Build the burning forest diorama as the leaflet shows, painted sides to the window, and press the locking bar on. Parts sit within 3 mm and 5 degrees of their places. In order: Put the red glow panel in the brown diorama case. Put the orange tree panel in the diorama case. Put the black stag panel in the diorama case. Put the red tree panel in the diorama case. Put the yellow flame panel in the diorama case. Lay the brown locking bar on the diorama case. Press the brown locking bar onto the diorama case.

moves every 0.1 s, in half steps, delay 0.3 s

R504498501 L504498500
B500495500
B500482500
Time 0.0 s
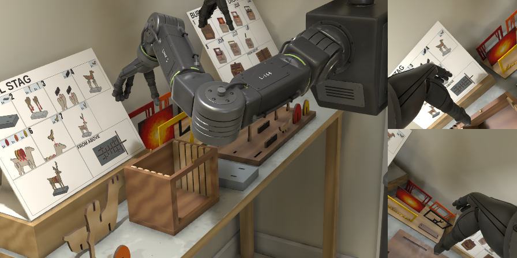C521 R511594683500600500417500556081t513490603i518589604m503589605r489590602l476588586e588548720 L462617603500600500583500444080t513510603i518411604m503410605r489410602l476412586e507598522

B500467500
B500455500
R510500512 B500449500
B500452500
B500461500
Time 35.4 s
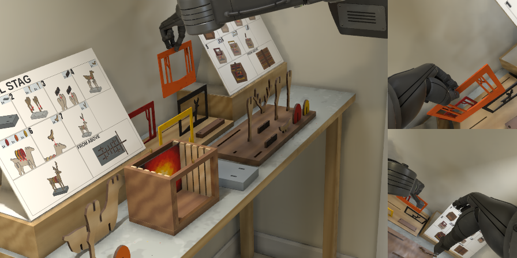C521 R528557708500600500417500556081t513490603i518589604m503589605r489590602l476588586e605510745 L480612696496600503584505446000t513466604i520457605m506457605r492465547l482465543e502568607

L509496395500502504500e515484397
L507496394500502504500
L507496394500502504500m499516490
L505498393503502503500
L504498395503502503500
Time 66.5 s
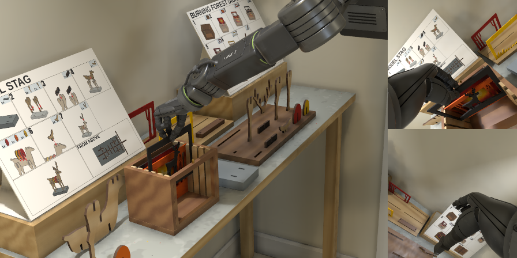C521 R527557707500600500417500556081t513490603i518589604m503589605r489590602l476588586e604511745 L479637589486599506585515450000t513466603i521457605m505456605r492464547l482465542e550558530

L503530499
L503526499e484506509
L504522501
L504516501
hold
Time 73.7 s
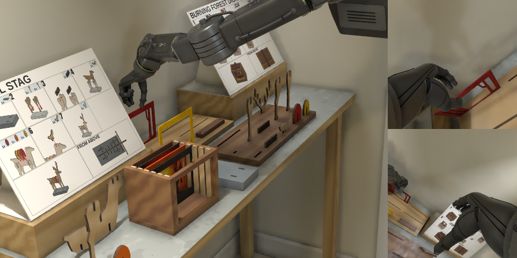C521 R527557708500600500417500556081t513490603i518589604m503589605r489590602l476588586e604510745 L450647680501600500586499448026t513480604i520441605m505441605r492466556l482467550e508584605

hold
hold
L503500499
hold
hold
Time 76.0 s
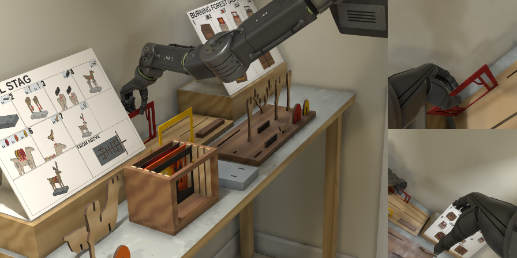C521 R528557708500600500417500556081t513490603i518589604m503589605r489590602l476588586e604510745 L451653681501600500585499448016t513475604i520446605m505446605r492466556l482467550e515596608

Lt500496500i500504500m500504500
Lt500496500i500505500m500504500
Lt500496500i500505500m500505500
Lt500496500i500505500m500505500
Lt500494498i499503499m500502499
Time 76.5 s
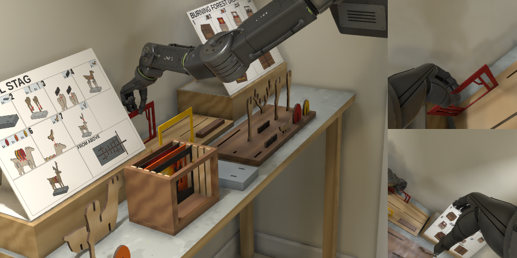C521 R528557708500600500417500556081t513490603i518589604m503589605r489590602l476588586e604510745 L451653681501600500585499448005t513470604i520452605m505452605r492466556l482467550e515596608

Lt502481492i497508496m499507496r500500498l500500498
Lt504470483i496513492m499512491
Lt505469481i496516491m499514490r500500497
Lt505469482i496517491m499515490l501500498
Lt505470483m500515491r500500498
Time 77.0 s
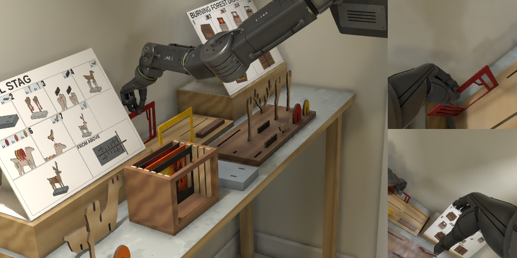C521 R528557708500600500417500556081t513490603i518589604m503589605r489590602l476588586e604510745 L451653680501600500585499448000t513468605i520456606m505456605r492466556l482467550e514596608

Li496517492r500500498l501500498
Li495516492r500500498l500500498
hold
Lt504470482r500500498l500500498
hold
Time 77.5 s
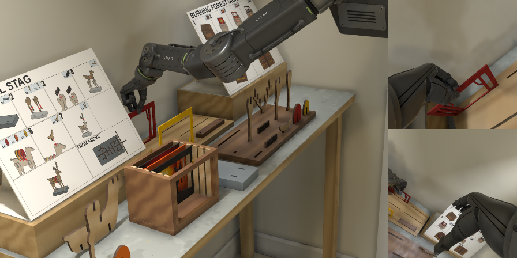C521 R528557708500600500417500556081t513490603i518589604m503589605r489590602l476588586e604510745 L451653681501600500585499448000t513466604i520456605m506456604r492466551l483467546e515596608

L503494499
L503490499r500499498l500499499
L503484499
L503480499
L503474499
L503468499
L504462500i495517491r499499499l500499499
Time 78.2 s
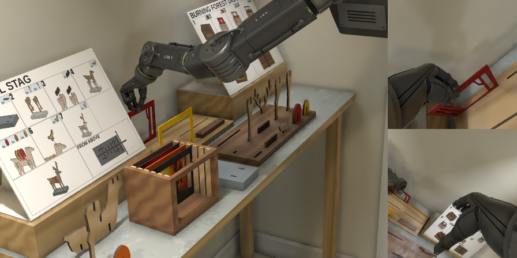C521 R527557708500600500417500556081t513490603i518589604m503589605r489590602l476588586e604510745 L451651681500600500585499448000t513466604i521456605m506456604r492465548l482466543e514595608

L504456500
L502446501
L501434498
L501422498
L502412501
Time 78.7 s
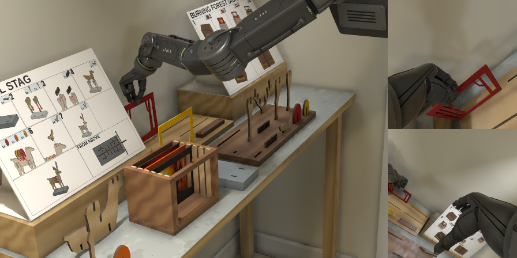C521 R528557708500600500417500556081t513490603i518589604m503589605r489590602l476588586e604510745 L451645680500600500585500448000t513465603i519456605m506456604r491465547l482465543e513594606

L502406501
L503406499
L503410497
L503418497
L503430497
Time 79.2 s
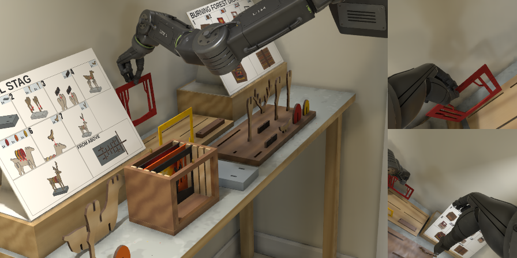C521 R527557708500600500417500556081t513490603i518589604m503589605r489590602l476588586e604510745 L450628681500600500585500448000t513465603i519456605m506456604r491464547l482465542e510589604

L503446499
L503466499
hold
hold
hold
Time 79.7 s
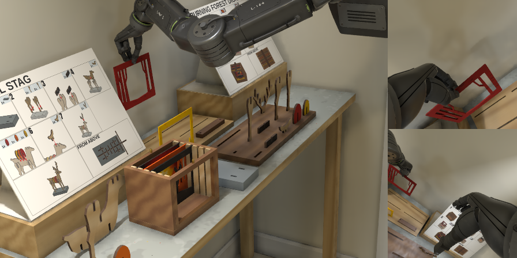C521 R528557708500600500417500556081t513490603i518589604m503589605r489590602l476588586e604510745 L450614680500600500585500448000t513465603i519456605m506456604r491464547l482465542e508584603

hold
L514496492
L523494485501500503500e497496473
L534494476503502503500t504471483i497518491r500499500e496490454
L543494469503502503500
L550494463503504503500e500488436
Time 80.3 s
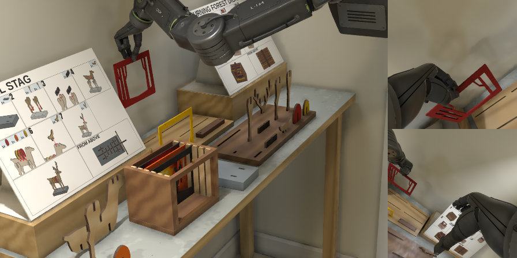C521 R527557708500600500417500556081t513490603i518589604m503589605r489590602l476588586e604510745 L450613680501600500585499448000t513465603i519456605m506456604r491464547l482465542e507584603

L554494458503504503500e501484432
L556494452503504503500
L557492449503504503500
L561494444503504503500
L561494439503504503500
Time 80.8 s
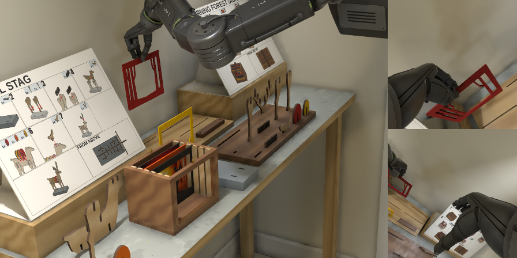C521 R528557708500600500417500556081t513490603i518589604m503589605r489590602l476588586e604510745 L457612675498600502585503447000t513465603i519456605m506456604r491464547l482465542e507582591

L560494435505504504500
L558494430505506504500
L555494424504506506500
L554496424504506506500
L552498423
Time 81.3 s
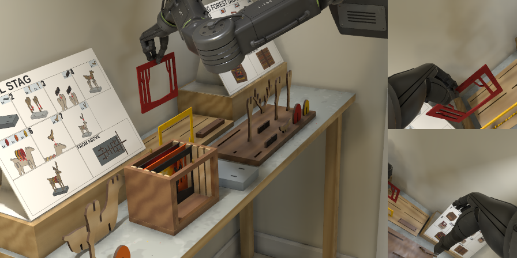C521 R527557708500600500417500556081t513490603i518589604m503589605r489590602l476588586e604511745 L470611663494600505583508445000t513465603i519456605m506456604r491464547l482465542e511580574

L550500422503504503500
L544500420
L538500414
L531500409
L527500403
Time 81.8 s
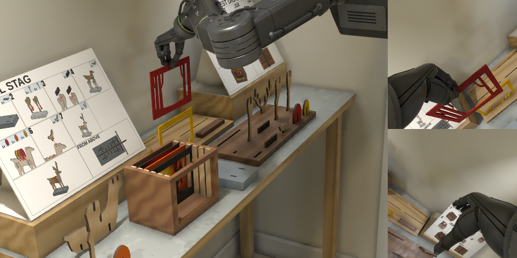C521 R527557707500600500417500556081t513490603i518589604m503589605r489590602l476588586e604511745 L480610647490599508581513442000t513465603i519456605m506456604r491464547l482465542e519571556

L523500402
L518500398t503472484i496517491
L511498400e565394468
L507498400
L504500403
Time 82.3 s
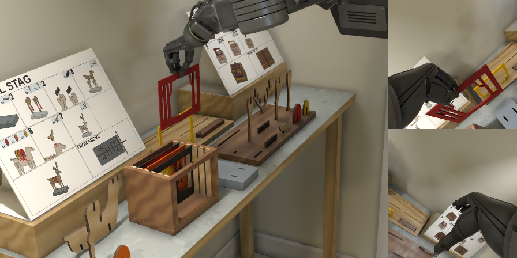C521 R527557707500600500417500556081t513490603i518589604m503589605r489590602l476588586e604511745 L486611629490599509580514442000t513465603i519456605m506456604r491464547l482465542e530550541

L503500405i495515492
L501502411
L498504418
L496504428
L496506437
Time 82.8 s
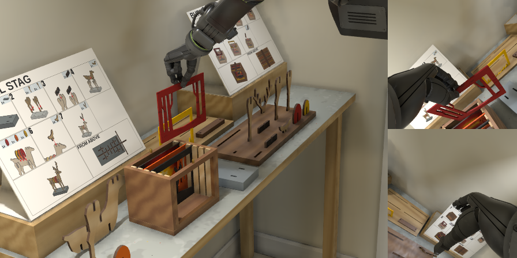C521 R527557707500600500417500556081t513490603i518589604m503589605r489590602l476588586e604511745 L487611609490599509580514441000t513465603i521457605m506456605r491464547l482465542e543532536

L493510444
L493514450
L492516459
L492514465
L496510477t505472484m498516490
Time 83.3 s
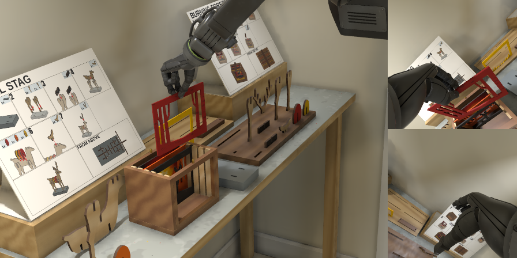C521 R527557707500600500417500556081t513490603i518589604m503589605r489590602l476588586e604511745 L486612594490599509580513441000t512465603i521457605m506455605r491464547l482465542e549525535

hold
L501500496
hold
hold
L503498499499496502500
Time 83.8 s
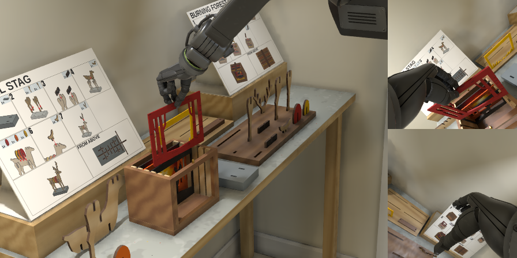C521 R527557707500600500417500556081t513490603i518589604m503589605r489590602l476588586e604511745 L484615588490599509580513442000t512465603i521457605m505455605r491464547l482465542e550526535

L503500497499492502500
L503502497499488504500
L504502495499486504500
L502502494497486503500
L501502496497486503500
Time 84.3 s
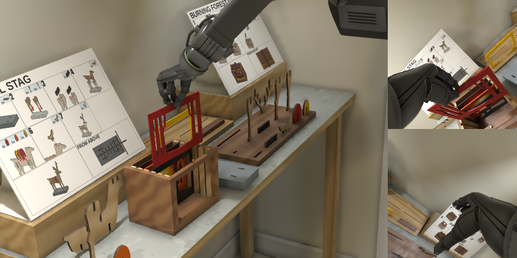C521 R527557707500600500417500556081t513490603i518589604m503589605r489590602l476588586e604511745 L483615587489599508581513443000t512465603i521457605m505455605r491464547l482465542e550526534

L503502499
L503502499499492502500
hold
hold
hold
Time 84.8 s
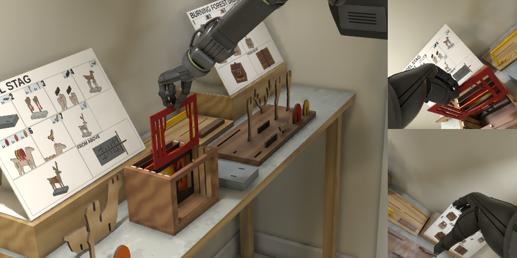C521 R527557707500600500417500556081t513490603i518589604m503589605r489590602l476588586e604511745 L483616586487599506586514451000t512465603i521457605m505455605r491464547l482465542e553530532

hold
L504502501t506472484i494515492
L505504504
L505504504
L504504501
hold
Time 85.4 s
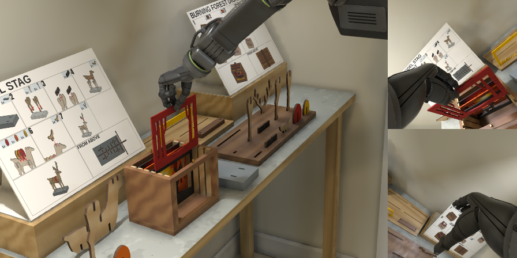C521 R527557707500600500417500556081t513490603i518589604m503589605r489590602l476588586e604511745 L483617586486599506586515452000t513465603i521457605m505455605r491464547l482465542e553532532

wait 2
L504500501500502500500
L504502501
L502504501
L503504499
L503504499
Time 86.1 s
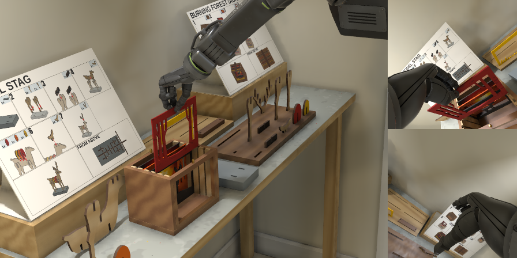C521 R527557707500600500417500556081t513490603i518589604m503589605r489590602l476588586e604511745 L483618586486599506586515452000t513465603i521457605m505455605r491464547l482465542e553533531

L504504500i494516491
L504504501
L504504501
hold
hold
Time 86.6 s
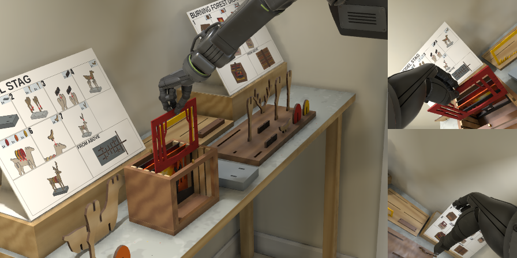C521 R527557707500600500417500556081t513490603i518589604m503589605r489590602l476588586e604511745 L483619586487599506586515451000t513465603i521457605m505455605r491464547l482465542e552533531

hold
hold
L504502501
L504508501
L504514501
L503518503
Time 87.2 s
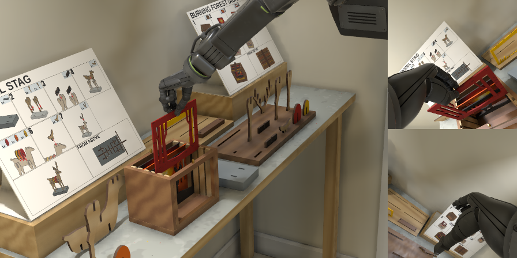C521 R527557707500600500417500556081t513490603i518589604m503589605r489590602l476588586e604511745 L483620586487599506586514451000t513465603i520457605m505455605r491464547l482465542e552534531

L503524503
L503528503
L504532501
L502534501499500502500
L502536501
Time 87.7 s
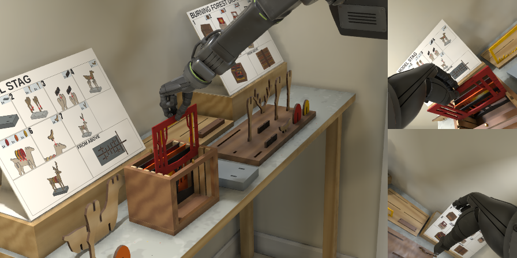C521 R527557707500600500417500556081t513490603i518589604m503589605r489590602l476588586e604511745 L483623587487599506586515451000t513465603i520457605m505455605r491464547l482465542e551537531

L502540501
L503540499
L504542501t507472484i495517491m499517489
L503540499
L503540499
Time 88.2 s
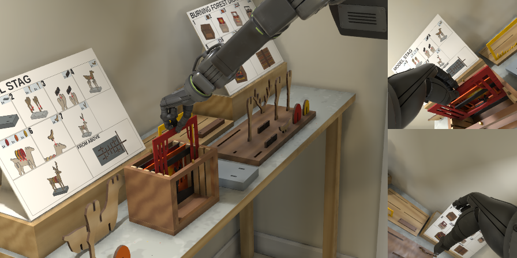C521 R527557707500600500417500556081t513490603i518589604m503589605r489590602l476588586e604511745 L483631587486599506586515451000t513465603i520457605m505455605r491464547l482465542e549543530

L503540499
L504540501
L504536501
L504534501
L504530501
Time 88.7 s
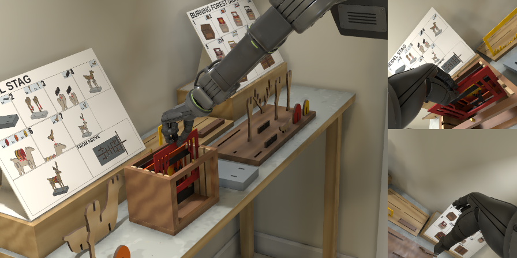C521 R527557707500600500417500556081t513490603i518589604m503589605r489590602l476588586e604511745 L483640587486599506586515451000t513465603i519457605m504455605r491464547l482465542e547549531

L503526499
L502520501
L502516501
hold
hold
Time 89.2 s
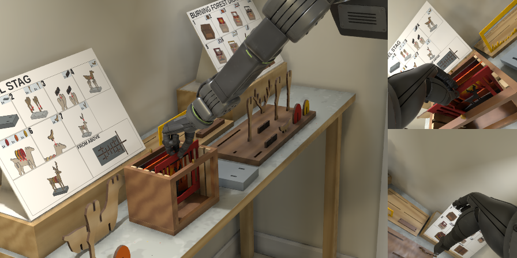C521 R527557707500600500417500556081t513490603i518589604m503589605r489590602l476588586e604511745 L483647587486599506586515451000t513465603i519457605m504456605r491464547l482465542e544553532

Lt506472485
hold
hold
Lt503485494i498509496m500509495
Lt500499500i500499500m500499500
Lt500501500
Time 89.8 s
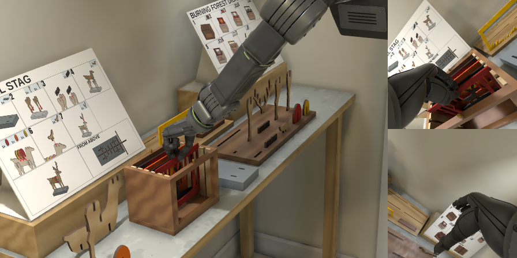C521 R527557707500600500417500556081t513490603i518589604m503589605r489590602l476588586e604511745 L483648587486599506586515451000t513466604i519457605m504456605r491464547l482465542e543555533

Li500498500m500498500
Lt500501500i500498500m500498500
Lt500501500
Lt501500499
hold
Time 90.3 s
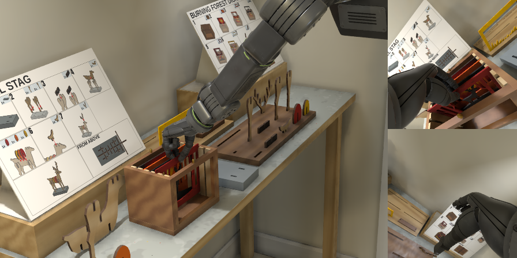C521 R527557707500600500417500556081t513490603i518589604m503589605r489590602l476588586e604511745 L483648587486599506586515451001t512468604i520455605m504454605r491464547l482465542e543555533

Li500499500r500500501l500500501
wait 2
L504490501
L504478501
L506460507t500501501r500501501l500501502
L508446514i500499500r500500503
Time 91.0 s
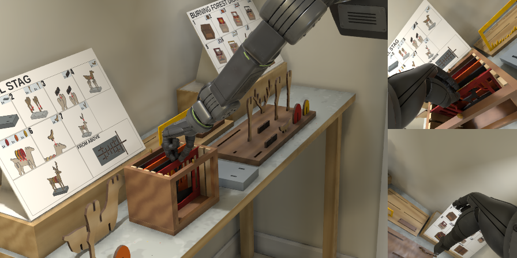C521 R527557707500600500417500556081t513490603i518589604m503589605r489590602l476588586e604511745 L483648587486599506586515451003t513468603i520453605m505452605r491464548l482465543e543555533

L509444529499502497500t499501501r500502504
L509448546t500503500i500497500m501497500r500500503l501502503
L507458567496502492500
L505468585495502490500t500503500i500497500m501497500r500500502l500500502
L502478605494504487500t500503500i500497500m500497500l500500501
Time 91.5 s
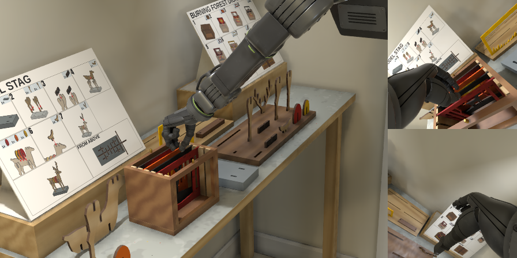C521 R527557707500600500417500556081t513490603i518589604m503589605r489590602l476588586e604511745 L484641588486599505586515451005t513470604i520452605m505452605r492465551l481466545e545551532

L498484623495504485500t500503500i500496500m500497500l500500502
L495486635495504485500t500504500i500496500m500496500r500500501
L496488639495504485500
L497492642t500504500i500496500m500496500l500500501
L499500642498502495500r500501501e412548595
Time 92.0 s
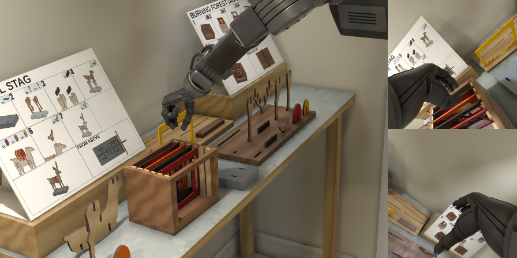C521 R527557707500600500417500556081t513490603i518589604m503589605r489590602l476588586e604511745 L484635606493600502586507449013t513474604i520448605m505447605r492465554l482467548e536552537

L501504643t500503500i500497500m500497500
L503506642
L502514633
L501518620
L496522597
